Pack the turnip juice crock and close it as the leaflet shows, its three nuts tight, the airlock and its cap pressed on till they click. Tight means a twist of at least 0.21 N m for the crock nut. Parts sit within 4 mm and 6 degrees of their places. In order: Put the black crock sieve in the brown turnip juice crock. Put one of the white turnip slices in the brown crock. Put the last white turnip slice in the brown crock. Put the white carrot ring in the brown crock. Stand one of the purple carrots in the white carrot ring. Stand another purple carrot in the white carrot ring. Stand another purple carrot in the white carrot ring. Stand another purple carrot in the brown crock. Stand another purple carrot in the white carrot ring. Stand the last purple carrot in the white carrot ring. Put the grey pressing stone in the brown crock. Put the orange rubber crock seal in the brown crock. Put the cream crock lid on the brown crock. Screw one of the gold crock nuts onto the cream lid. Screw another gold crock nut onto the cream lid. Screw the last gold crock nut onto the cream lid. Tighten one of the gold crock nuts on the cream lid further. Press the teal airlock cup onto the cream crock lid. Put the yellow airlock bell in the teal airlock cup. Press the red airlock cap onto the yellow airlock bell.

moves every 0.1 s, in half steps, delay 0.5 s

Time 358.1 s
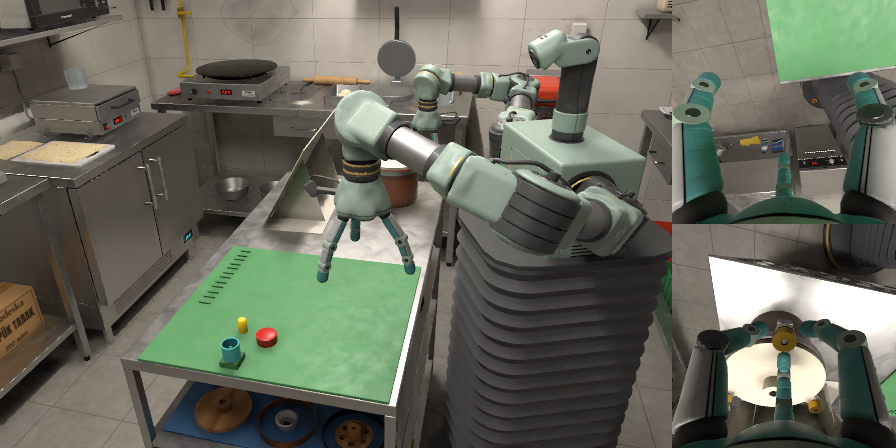C527 R568651662500600500443500418043t500470647i526515646m475515646e638601658 L509615447500600500488500599142t500582647i571459647m429459647e562574404

R473460530500418500500e462466508
R463476542500390500500
R458488548502378501500
R454496550502374501500
R453496547502374501500e446480510
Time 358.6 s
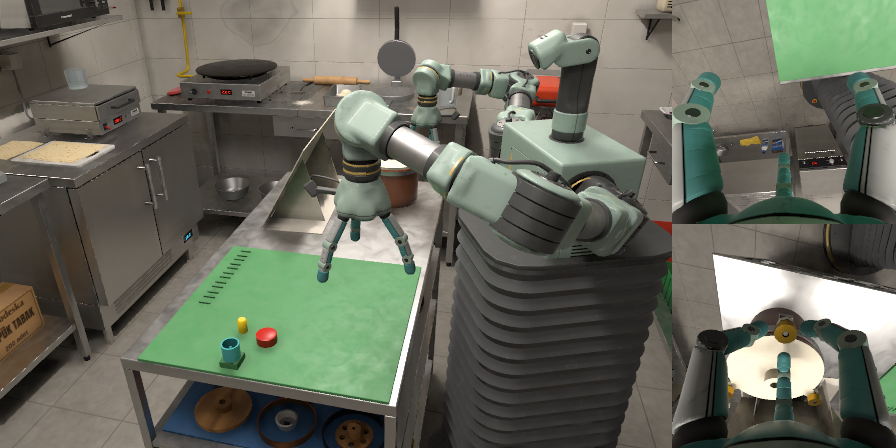C527 R568646663500600500445500416043t500470647i526515647m475515646e638600658 L509615447500600500488500599142t500582647i571459647m429459647e562574404

R455496546502374501500e443484510
R454496543502374501500e440490510
R455496546502374501500
R452498546502374501500
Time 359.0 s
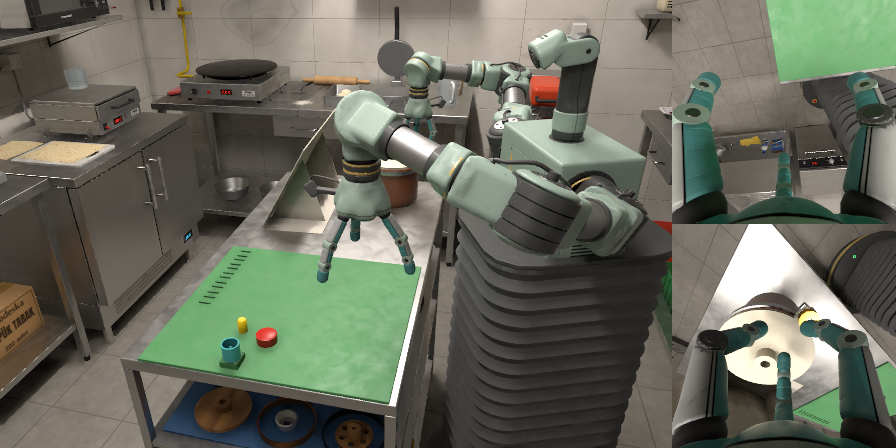C527 R561643670500600500501500400043t500470647i526515647m475515646e631594659 L509615447500600500488500599142t500582647i571459647m429459647e562574404

R452498549502374501500
R453498547500374500500
R453498547502374501500e431506505
R456498544502376501500e431512505
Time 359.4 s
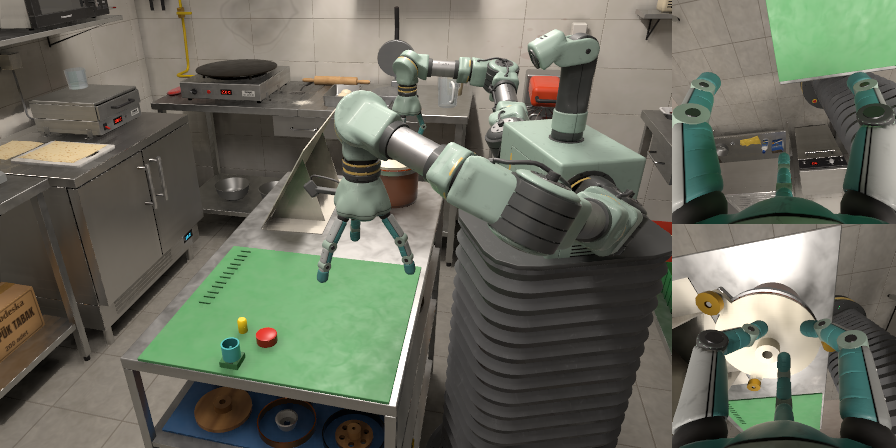C527 R553642677500600500566500425043t500470647i526515647m475515646e623590660 L509615447500600500488500599142t500582647i571459647m429459647e562574404

R458498538502388501500e438516503
R466496532502404501500
R477496522500430500500
R487496513500454500500
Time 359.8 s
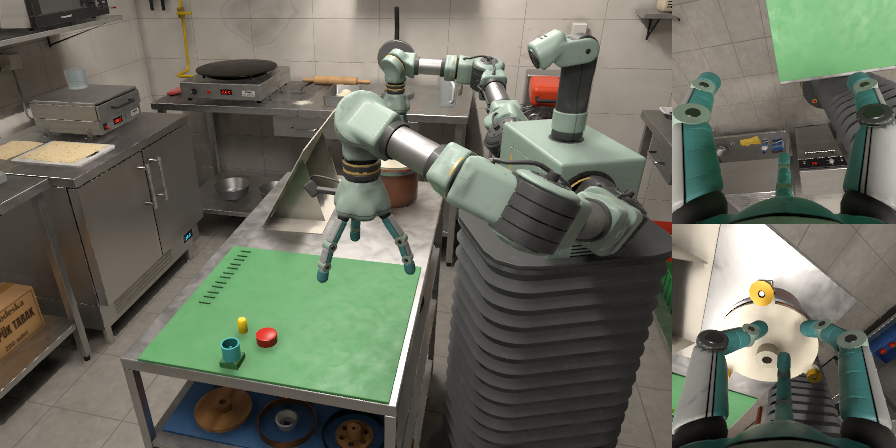C527 R545643685500600500599500487043t500470647i526515647m475515646e612588661 L509615447500600500488500599142t500582647i571459647m429459647e562574404

R496496505502476501500
R500496500
R504496498502496501500
R504496498
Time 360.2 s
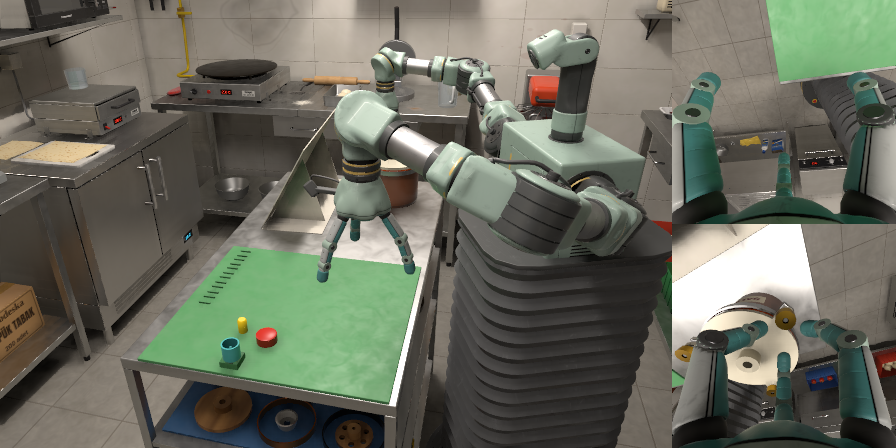C527 R537643692500600500588500547043t500470647i526515647m475515646e602590662 L509615447500600500488500599142t500582647i571459647m429459647e562574404

hold
R503498497
R503510497
R501528498
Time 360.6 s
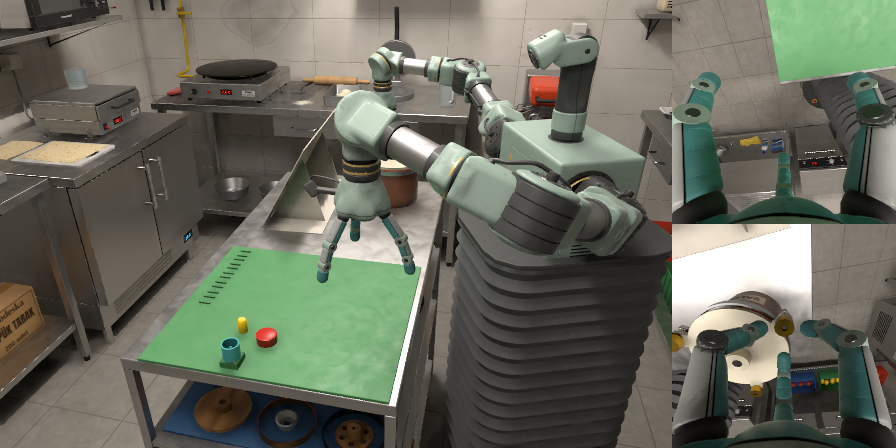C527 R536643693500600500580500559043t500470647i526515647m475515646e599590661 L509615447500600500488500599142t500582647i571459647m429459647e562574404

R503542500
R503544500
R504532498
hold
hold
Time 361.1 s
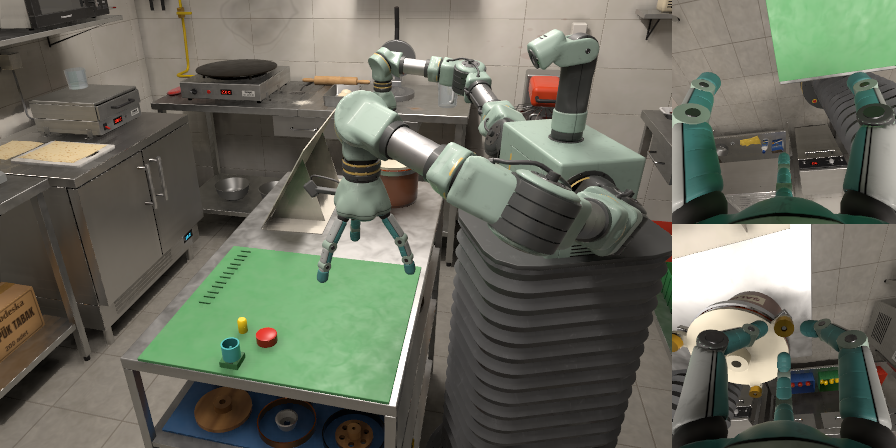C527 R536643693500600500580500560043t500470647i526515647m475515646e599590661 L509615447500600500488500599142t500582647i571459647m429459647e562574404

R503498497t500501500i499500500
R504498498t500509500i492496500m508496500
Rt500512500i490494500m510494500
Rt500512500i490494500m510494500
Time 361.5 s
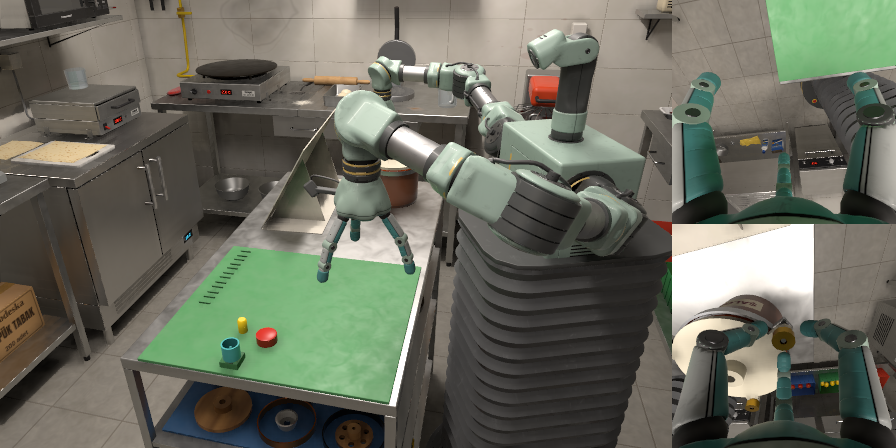C527 R536650694500600500580500560043t500470647i526515647m475515646e599593662 L509615447500600500488500599142t500582647i571459647m429459647e562574404

R504498498t500504498i496497498m504498498
Rt500511494i486492492m515491491
Rt500520488i477487484m525485483
Rt500519490i478488486m523486485
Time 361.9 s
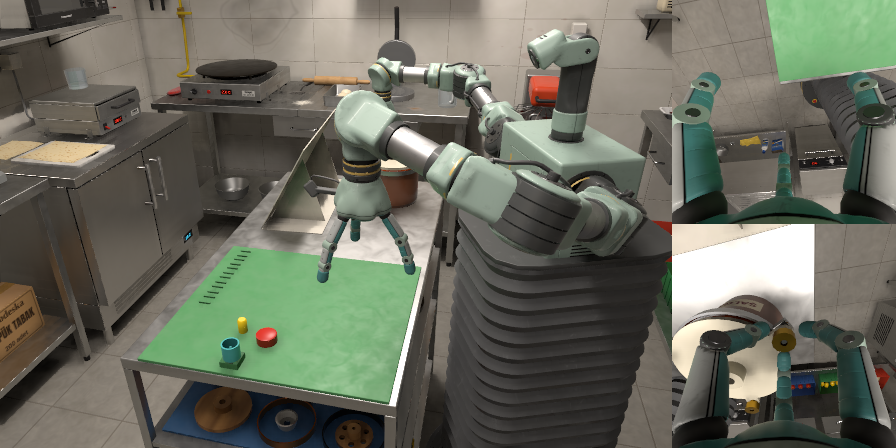C527 R536651694500600500580500560035t500475647i522513647m478513647e600593662 L509615447500600500488500599142t500582647i571459647m429459647e562574404

hold
R504496498500500500500t500521489i476486484m526485483
Rt500519490i478487486m524486485
Rt500518491i479488487m522487486
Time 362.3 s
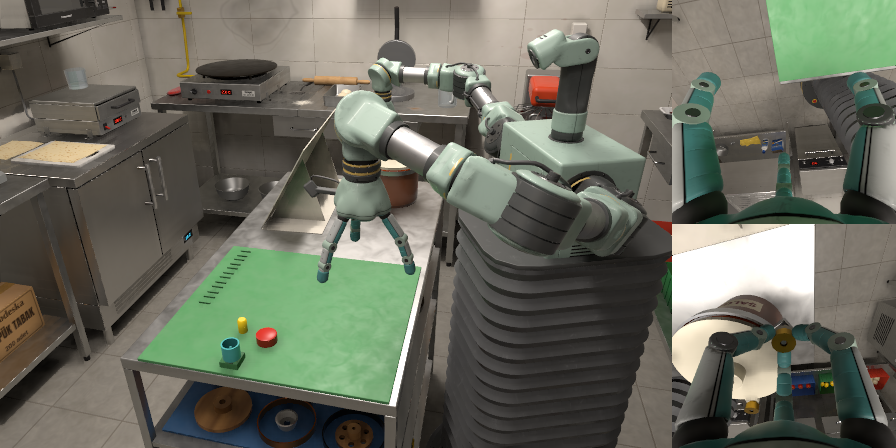C527 R536651694500600500580500560023t500480646i517509646m483510646e600593662 L509615447500600500488500599142t500582647i571459647m429459647e562574404

hold
R504496498500502500500m522486486
R505496497500512500500
R505496497500522500500
R505496497500530500500
R505494497500534500500
R505496497500534500500
R504496498500536500500t500521489i476487485m525485483
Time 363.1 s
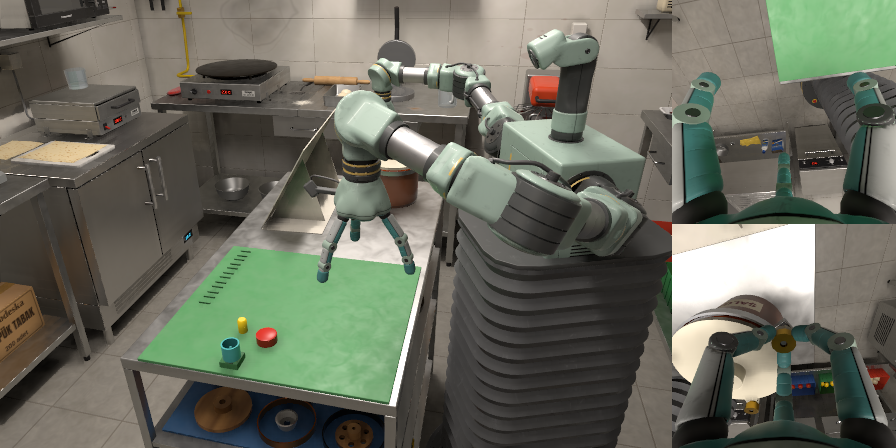C527 R536651694500600500580500560022t500481646i516509645m483510646e599594662 L509615447500600500488500599142t500582647i571459647m429459647e562574404

R504496498500534500500t500523487i473485482m528483480
R505496497502534501500t500526484i471483478m531482476e497514503
R505496497502534501500t500520489i477487485m525485484
R504496495500534500500t500518491i480489488m522487486
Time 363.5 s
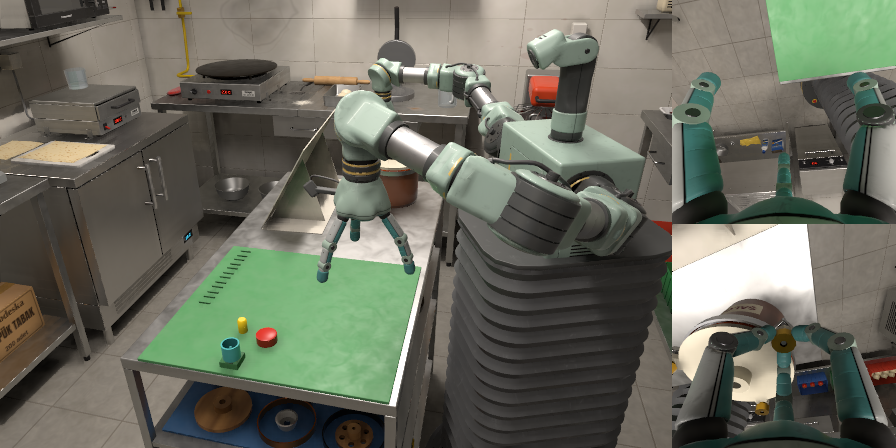C527 R536651694500600500588500548022t500481646i516509645m483510646e600594662 L509615447500600500488500599142t500582647i571459647m429459647e562574404

R504496498500534500500
R503496497500534500500
R503496497500534500500m522486486
R503496497500534500500
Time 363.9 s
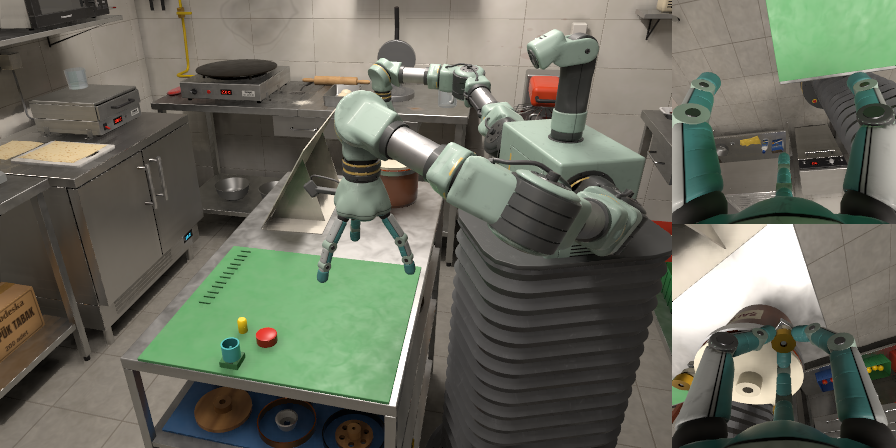C527 R536651694500600500595500530022t500481646i516509645m483510645e600594662 L509615447500600500488500599142t500582647i571459647m429459647e562574404

R504496498500534500500
R504496498500534500500
R504496498500534500500
R504502498500536500500t500516492i480488487m521488487
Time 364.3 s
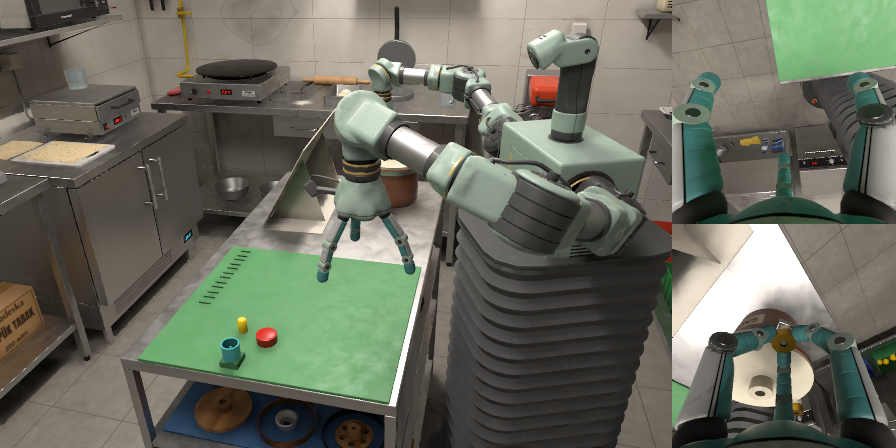C527 R536651694500600500599500511022t500481646i516509645m483510645e600596663 L509615447500600500488500599142t500582647i571459647m429459647e562574404

R503500500500500500500t500515492i478487485m522488486
Rt500509496i487491492m513493493
Rm514493493
Rt500509496i487491492m514493492
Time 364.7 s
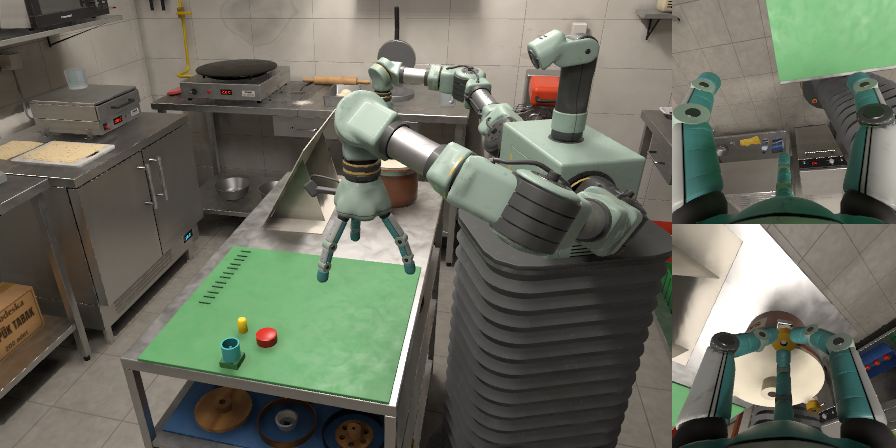C527 R536650694500600500600500491017t500484644i514508644m485508644e600596663 L509615447500600500488500599142t500582647i571459647m429459647e562574404

Rt500511495i486490490m516492491
Rt500492505i509504507m493506507
R501494498t500492505m494506507
R503484500i509502505
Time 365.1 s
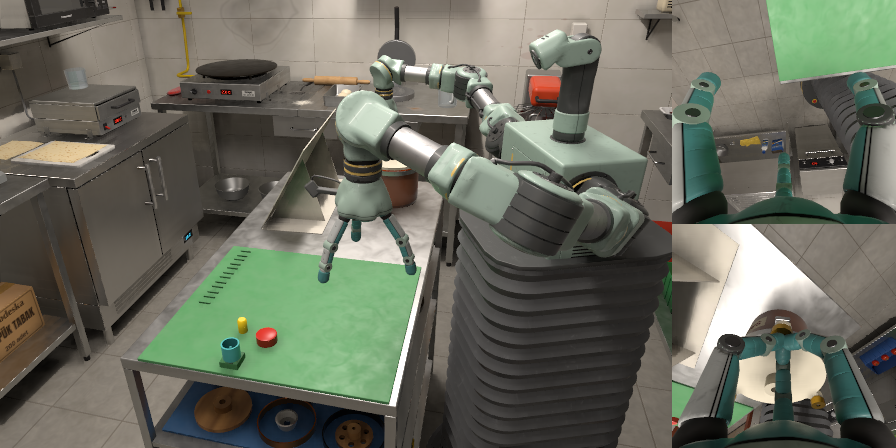C527 R537649694499600500599501486000t500495640i503503639m495501638e600595662 L509615446500600500488500599142t500582647i571459647m429459647e562574404

R503470500t500496502
R506456499t500497501i503501501m498502501
R507454498t500490501i509505501m491505501
R507466495t500483500i515508500m486508500
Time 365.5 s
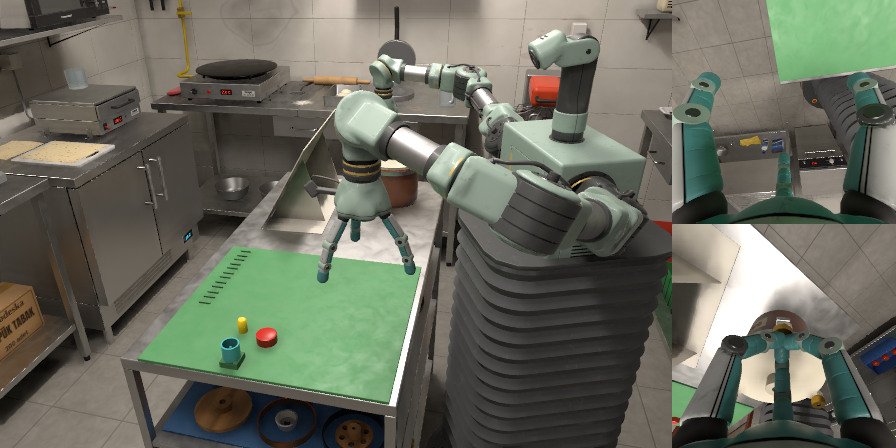C527 R536648694499600500599501486000t500494642i503505641m493501641e600595662 L509615446500600500488500599142t500582647i571459647m429459647e562574404

Rt500486500
hold
Ri503502500
hold
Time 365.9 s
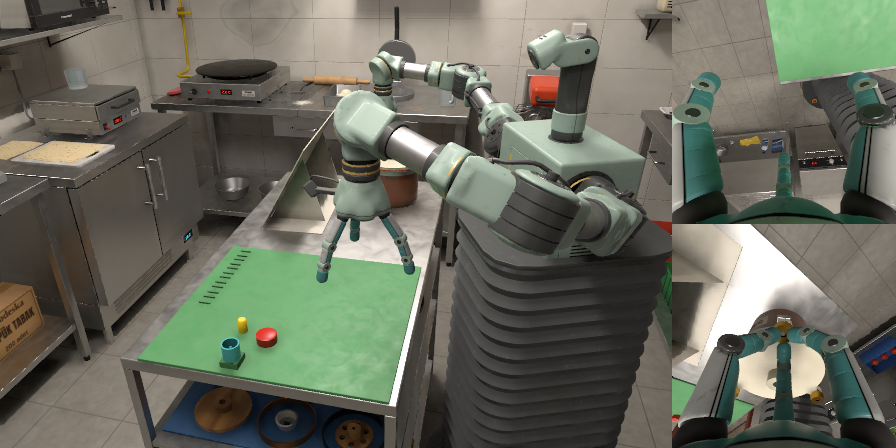C527 R536645694499600500599501487011t500487646i511507646m488507647e600594662 L508615447500600500488500599142t500582647i571459647m429459647e562574404

R504496498
hold
hold
hold
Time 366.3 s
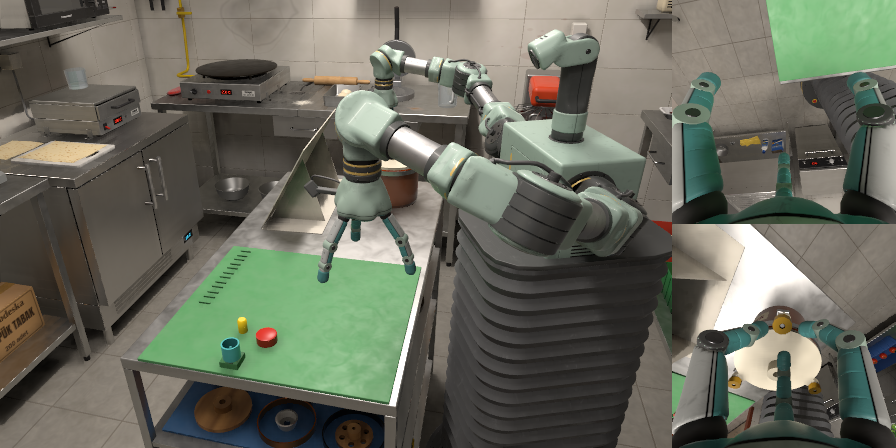C527 R537641694499600500599501487042t500471646i525514646m476514647e600592662 L509615446500600500488500599142t500582647i571459647m429459647e562574404

hold
R503500497
R500512497
R497528495501500498500
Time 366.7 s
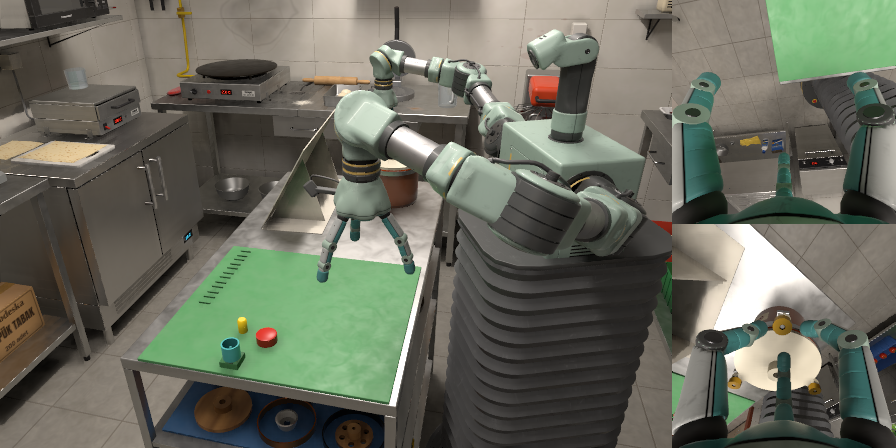C527 R536641694499600500599501486043t500470647i526515646m475515647e600592662 L509615447500600500488500599142t500582647i571459647m429459647e562574404

R497538495
R498544496
R503536497
R504528498
R504514498
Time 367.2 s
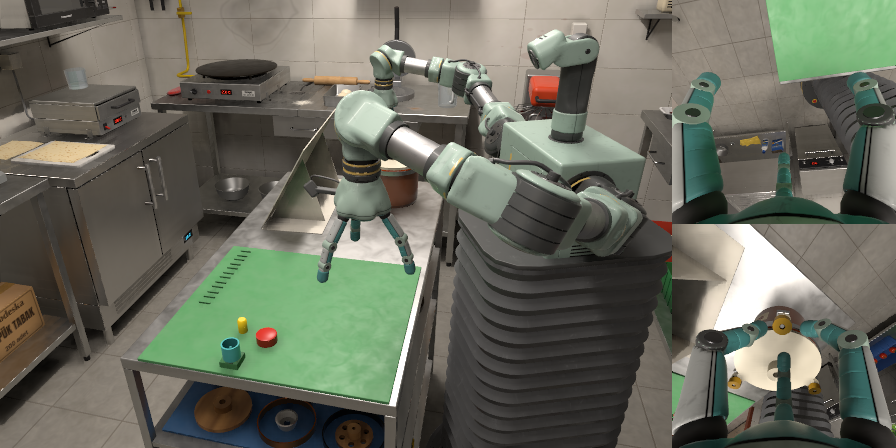C527 R536641694499600500599501486043t500470647i526515646m475515647e600592662 L509615447500600500488500599142t500582647i571459647m429459647e562574404

hold
hold
Rt500504500i497498500m504498500
Rt500512500i490495500m510494500
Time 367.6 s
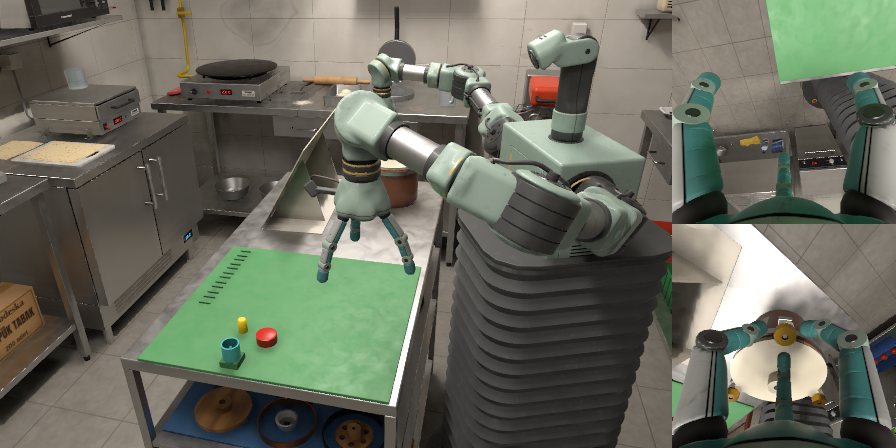C527 R535648694500600500599500487043t500470647i526515646m474515647e599595662 L509615447500600500488500599142t500582647i571459647m429459647e562574404

Rt500503499i497498499m504498499
Rt500502500i499499500m502499500
Rt500504500i496498500m504498500
Rt500504501i497499501m504498501
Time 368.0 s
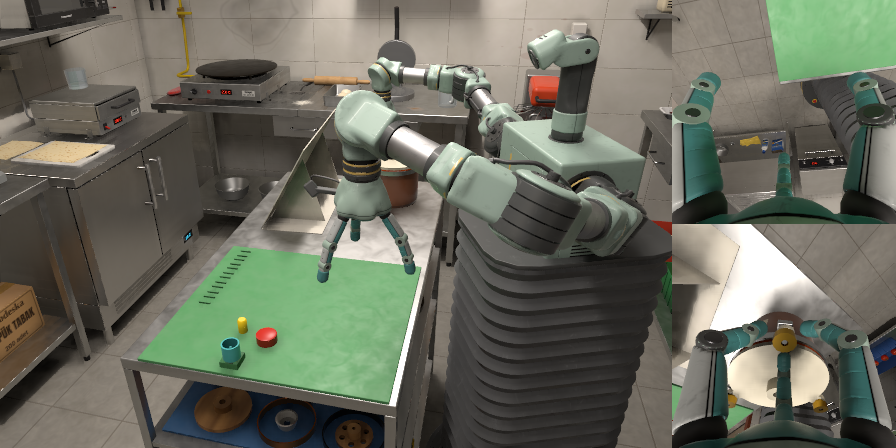C527 R536651694500600501599500487043t500470647i526515646m474515647e599595662 L509615447500600500488500599142t500582647i571459647m429459647e562574404

Rt500504500i496498500m504498500
Rt500502499i497498499m504497498
Rt500507497i492495496m509494495
Rt500502499i498499499m504497498
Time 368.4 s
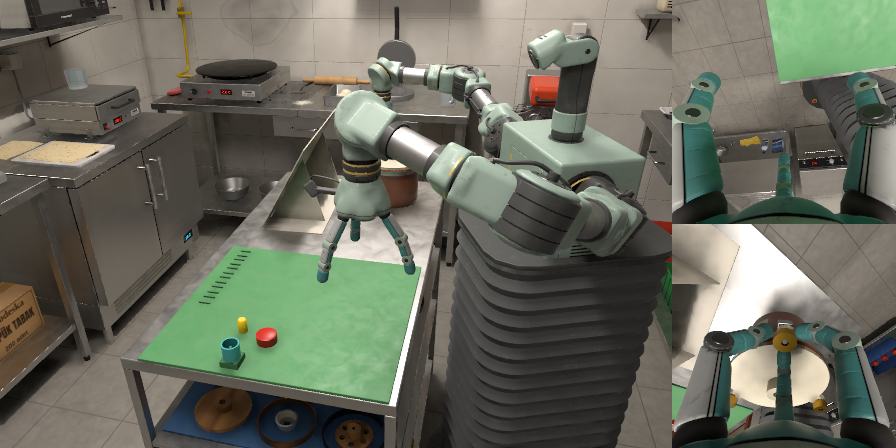C527 R536651694500600500599500487031t500476646i521512646m480512646e599595662 L509615447500600500488500599142t500582647i571459647m429459647e562574404

Rt500505498i494497497m507496497
R503510500498500499500t500508497i490494496m511494496
Rt500508497i490494496m511494496
hold
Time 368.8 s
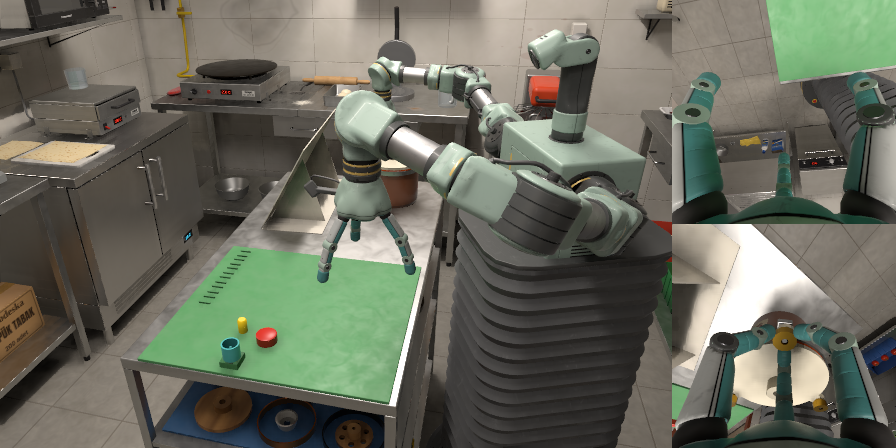C527 R536650694500600501599500486025t500480647i518510647m482511647e599595662 L509615446500600500488500599142t500582647i571459647m429459647e562574404

hold
hold
R497518500498508499500t500503499i494497498m506495497
R498518499498514499500m506496497
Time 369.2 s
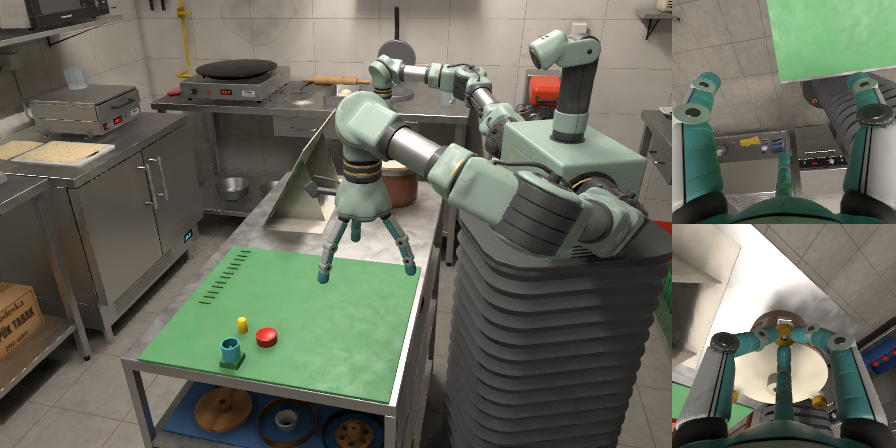C527 R536648693499600501599501486015t500485644i514508644m487508644e600595662 L509615446500600500488500599142t500582647i571459647m429459647e562574404

R497518500500522500500i495497498
R497518500500524500500t500502500m505496498
R499518502498524499500i495498498
R499518502498524499500
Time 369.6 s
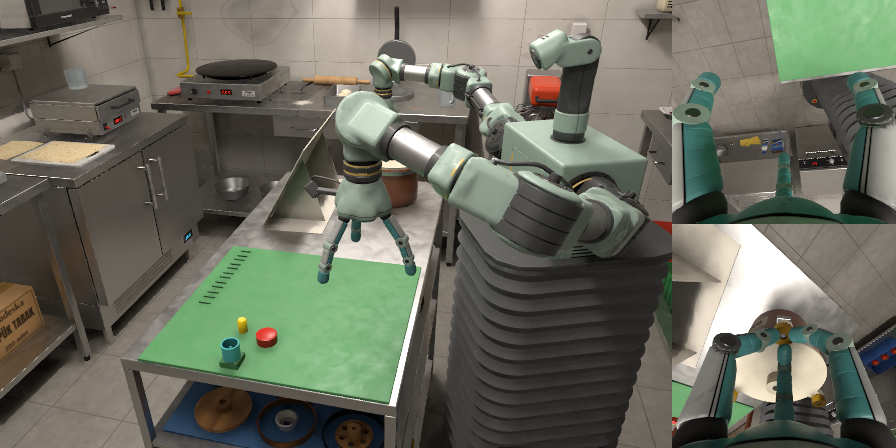C527 R536648693500600500599501486013t500486644i513507644m488508645e599595662 L509615446500600500488500599142t500582647i571459647m429459647e562574404

R499518502498524499500m504495498
R498520499500526500500t500501500i496498499m503496499
R500520500500526500500i497498499m502496499
R500520500498524499500
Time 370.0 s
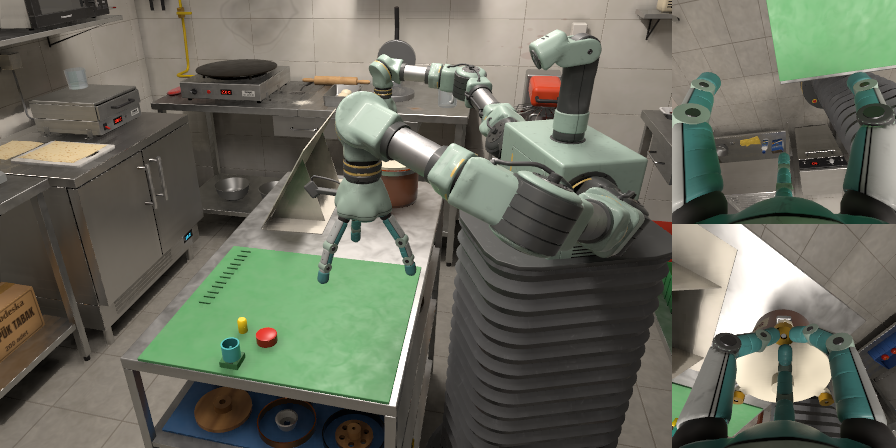C527 R536648693500600501597501477014t500486644i514508644m488509644e599595662 L509615446500600500488500599142t500582647i571459647m429459647e562574404

R499520502498524499500i497498500m501495500
R499520502498524499500t500501500m501496500
R499520502498524499500
R500520500498524499500t500499500i498499499m501499499
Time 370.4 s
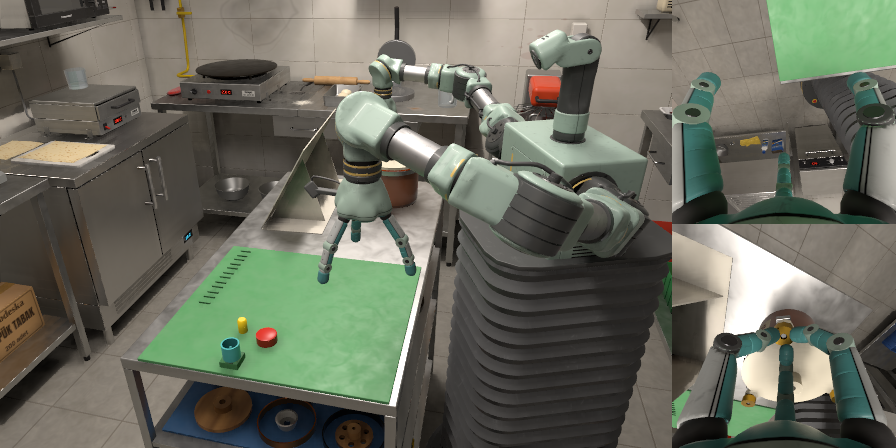C527 R536648693500600501593501464015t500486645i514508644m489510645e599595662 L509615446500600500488500599142t500582647i571459647m429459647e562574404

R500520500498524499500t500499501i499499500m500499500e492520504
R500520500498524499500t500498501e492518504
R500520500t500501500i497498499m503498499
Rt500502499i495498498m505498498
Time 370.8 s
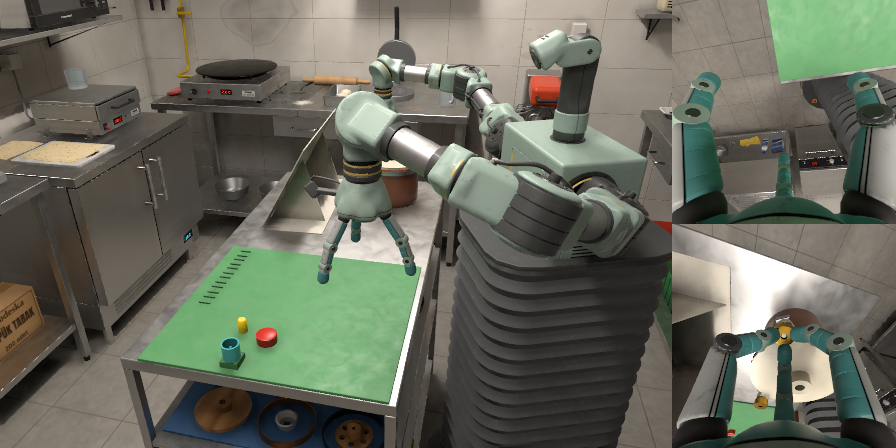C527 R536648693499600501587501451014t500486645i514508645m487508645e600595662 L509615446500600500488500599142t500582647i571459647m429459647e562574404

Rt500503499i495497498m505497498
Rt500503499i494497498m506497498
Rt500505499i492496497m508495497
hold
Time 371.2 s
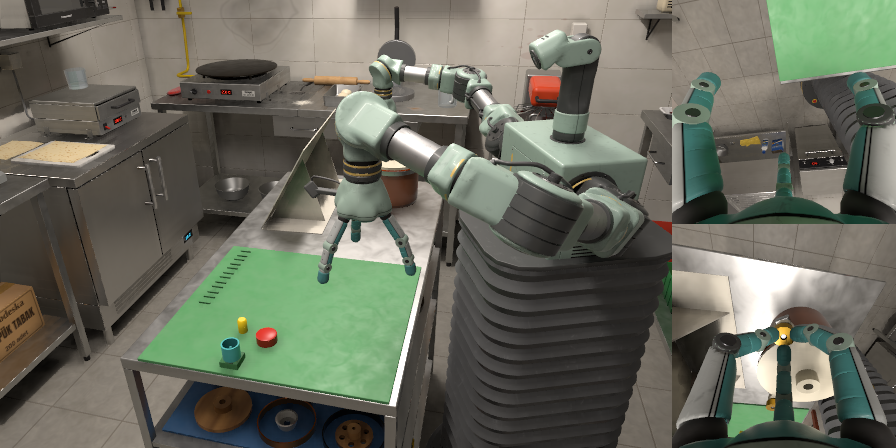C527 R536648693499600501579501439016t500485645i515508645m486508645e600597663 L509615446500600500488500599142t500582647i571459647m429459647e562574404

R499522502498504499500
R497524500498512499500t500503499i495497498m505497498
R497524500498516499500t500501499i497498499m503498498
R497524500498514499500t500501500i498499500m502498499
R499524502498510499500t500500501i498499500m501498500
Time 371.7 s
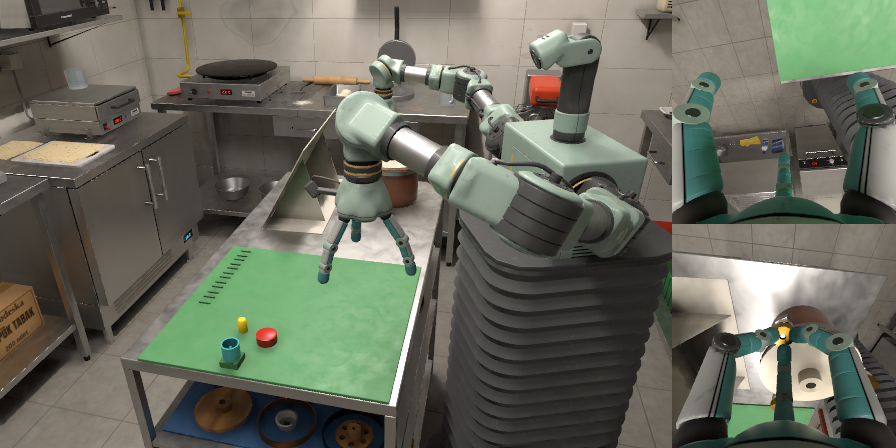C527 R536648693499600501577501436013t500486645i513508644m488507645e600597663 L509615446500600500488500599142t500582647i571459647m429459647e562574404

R499522502498508499500t500503499i495497498m505496498
R499522502497508497500i494497498
R499524502497508497500i495497498m504496498
R499524502498510499500m505496498
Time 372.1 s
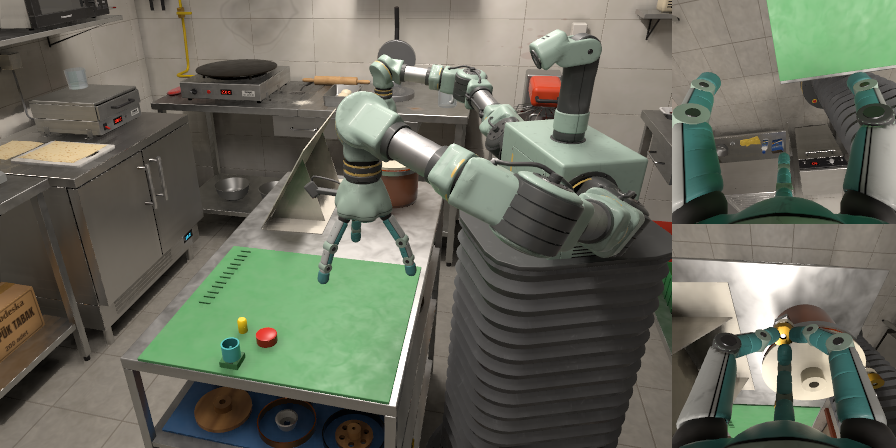C527 R536648693499600501573501432014t500485644i514508644m488508644e600597663 L509615446500600500488500599142t500582647i571459647m429459647e562574404

R499524502498514499500t500504499i493496498m506495498
R497526500498520499500t500505499i492496497m508494497
R497526500498522499500t500506498m508494496
R497528500498520499500t500505498i493496497m506494497
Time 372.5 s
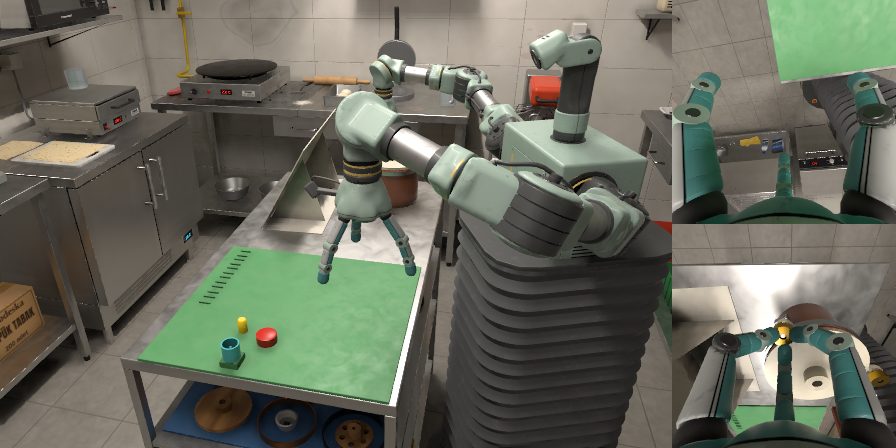C527 R536648693499600501570501428014t500485644i514508644m488508644e600597663 L509615446500600500488500599142t500582647i571459647m429459647e562574404

Rt500503499i495497498m504495498
Ri496498499m501497500
R497526500497500497500t500502500m498501501
R497526497t500501500i497498500m497501502
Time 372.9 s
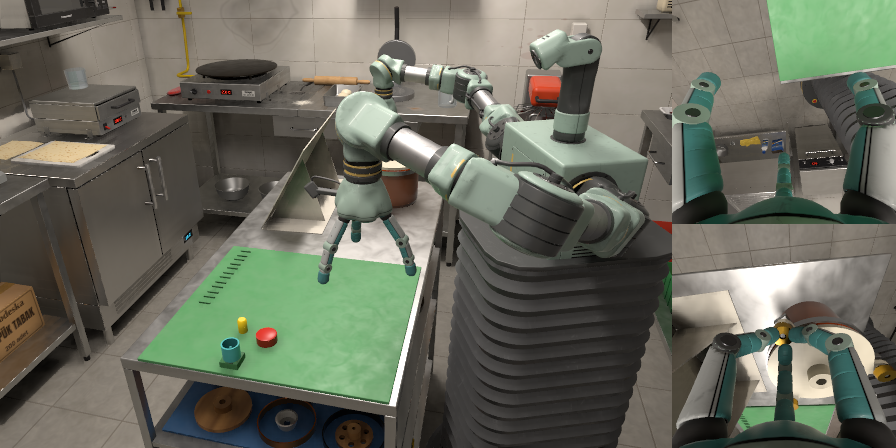C527 R536648693499600501563501422013t500485645i513507644m489509645e600597663 L509615446500600500488500599142t500582647i571459647m429459647e562574404

Ri498498500m498501502
R495524496t500500501m497501502
R496518499
R497512500i498499500m499501502
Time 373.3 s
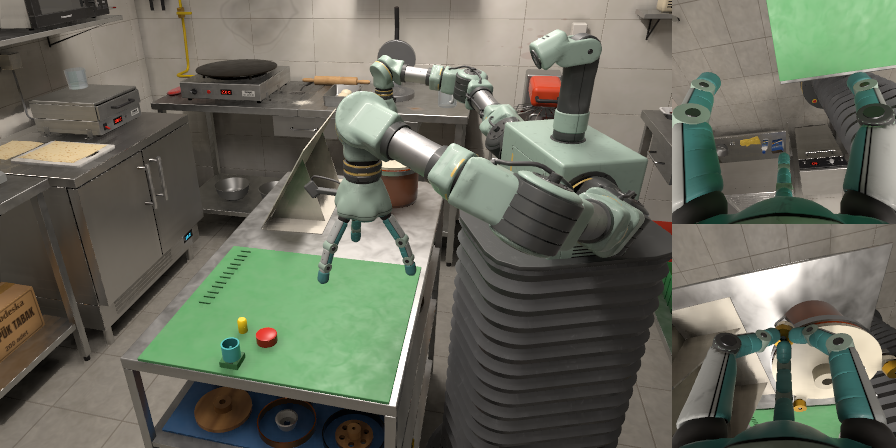C527 R536649694499600502557502418008t500486644i513508644m493504642e600597663 L509615446500600500488500599142t500582647i571459647m429459647e562574404

R497496500m499501502
R497480500i499499500
R497470500t500499500i499500500m498501502
R500464497i499500500
R504470495t500495501i503502501m496502502
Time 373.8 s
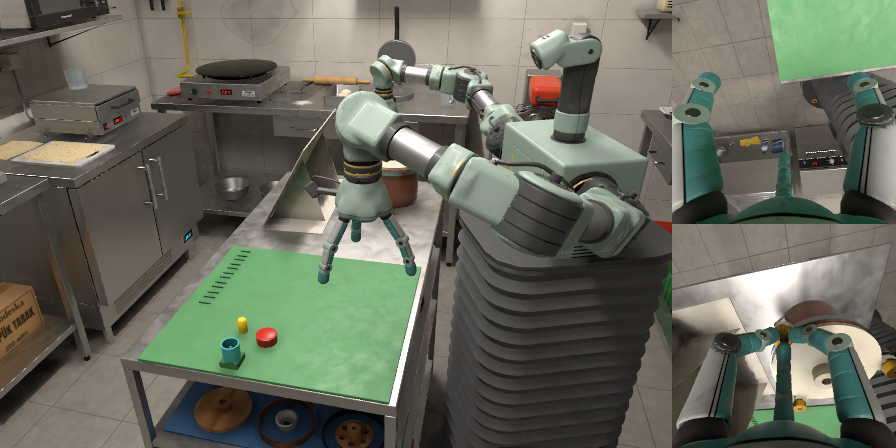C527 R536648693499600502557502418011t500486645i513507644m490505642e600597663 L509615446500600500488500599142t500582647i571459647m429459647e562574404

R505480494t500490502i509505502m490506502
Rt500486501i512507501m487508501
Ri510506501m489507501
Rt500494500m493504500
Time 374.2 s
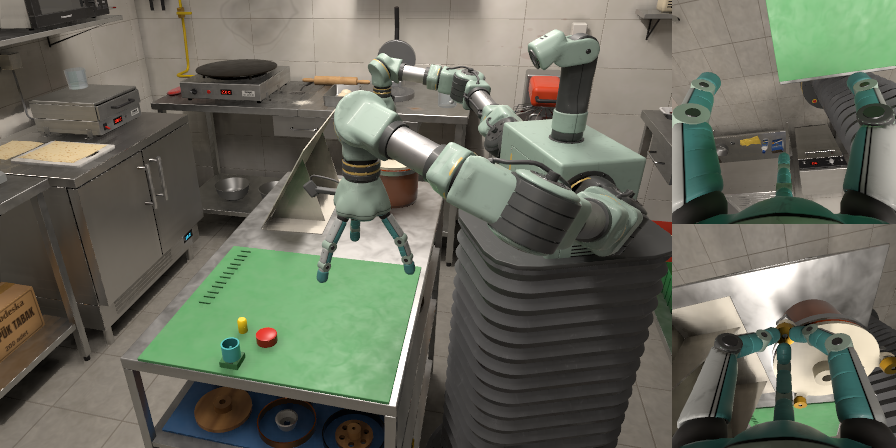C527 R535647694500600500558500418012t500486645i513507645m489506644e598597663 L509615447500600500488500599142t500582647i571459647m429459647e562574404

hold
hold
hold
R504494498
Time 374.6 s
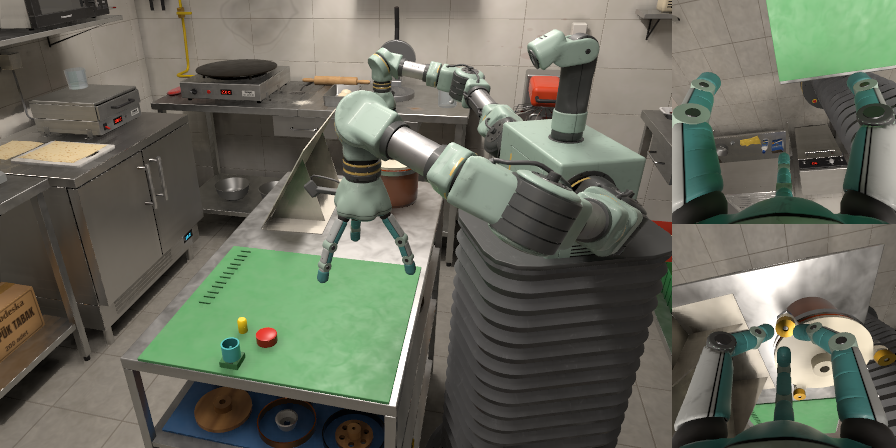C527 R535643694500600500558500418030t500476647i520512646m481511646e598596662 L509615446500600500488500599142t500582647i571459647m429459647e562574404

R504494498
hold
hold
hold
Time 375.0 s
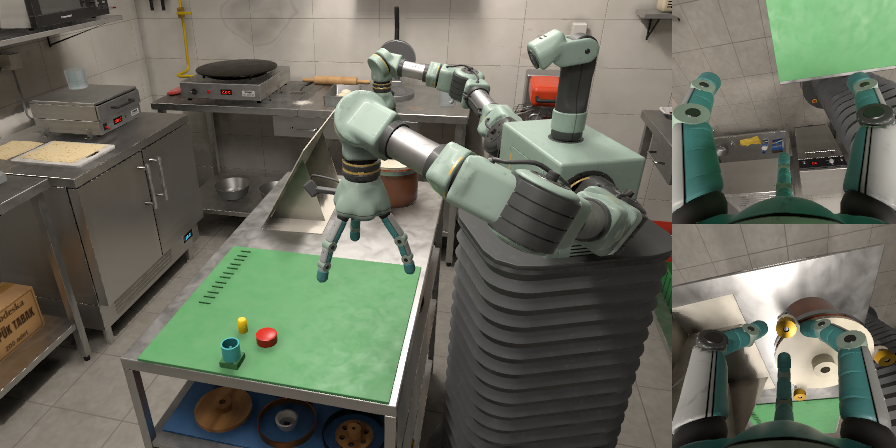C527 R535643694500600500558500418044t500470647i525515647m474515646e598596662 L509615447500600500488500599142t500582647i571459647m429459647e562574404

hold
hold
R505498494
hold
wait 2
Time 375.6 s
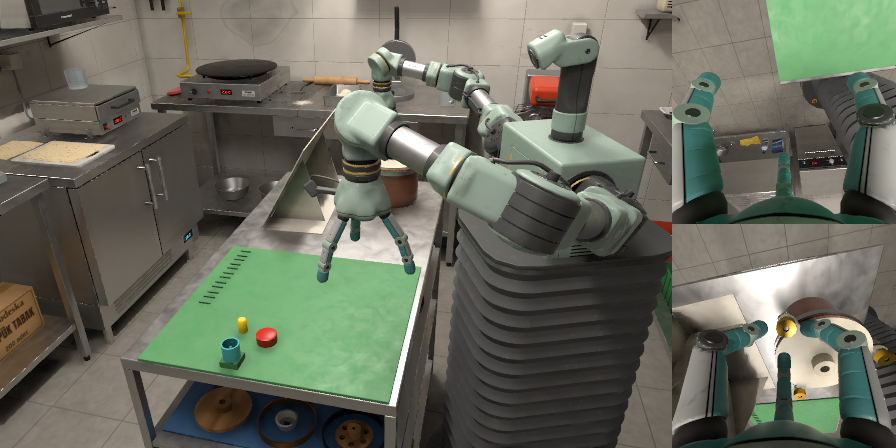C527 R535643694500600500558500418044t500470647i525515647m474515646e598596662 L509615447500600500488500599142t500582647i571459647m429459647e562574404

R504498498500496500500
R504498498500492500500
R504500498500488500500
R504500498500484500500e497510500
R504502498500474500500
R505502497500462500500
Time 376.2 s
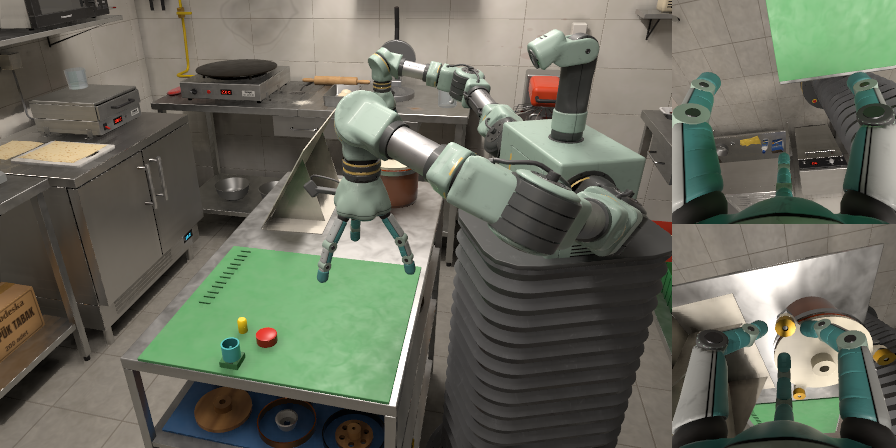C527 R535643694500600500558500418044t500470647i525515647m474515646e598596662 L509615447500600500488500599142t500582647i571459647m429459647e562574404

R505504497500454500500
R505504497500450500500
R505504497500450500500
R505504497500450500500
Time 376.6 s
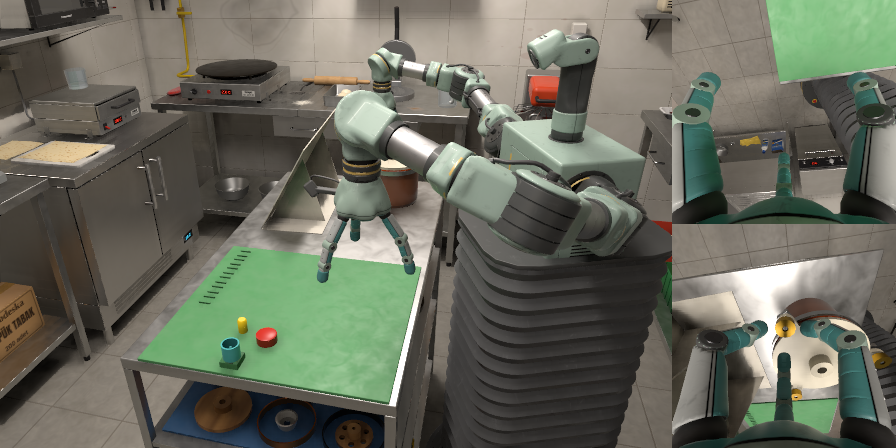C527 R536643694500600500562500422044t500470647i525515647m474515646e598596662 L509615447500600500488500599142t500582647i571459647m429459647e562574404

R505504497502450501500
R504504495500450500500
R504504495500450500500
R504504495500450500500
